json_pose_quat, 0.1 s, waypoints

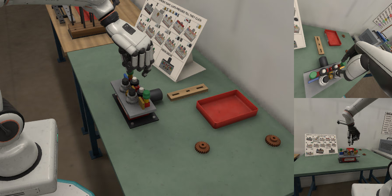R 509 151 193, 1 0 -100, 80 -59 1, 21, tips 21 37 177, 21 96 178, 9 62 105, -14 57 94, -30 55 84. Base. Camera 358 -676 755, 17 75 -64, 98 -22 0
{"arm": {"position": [0.509, 0.151, 0.193], "rotation": [0.002, 0.893, 0.450, 0.002], "gripper": 0.021, "thumb": [0.021, 0.037, 0.177], "index": [0.021, 0.096, 0.178], "middle": [0.009, 0.062, 0.105], "ring": [-0.014, 0.057, 0.094], "little": [-0.030, 0.055, 0.084]}, "base": [0.000, 0.000, 0.000]}

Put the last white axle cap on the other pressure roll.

{"arm": {"position": [0.499, 0.159, 0.203], "rotation": [0.001, 0.901, 0.433, -0.002], "gripper": 0.023, "thumb": [0.021, 0.033, 0.177], "index": [0.021, 0.099, 0.178], "ring": [-0.014, 0.057, 0.093]}}
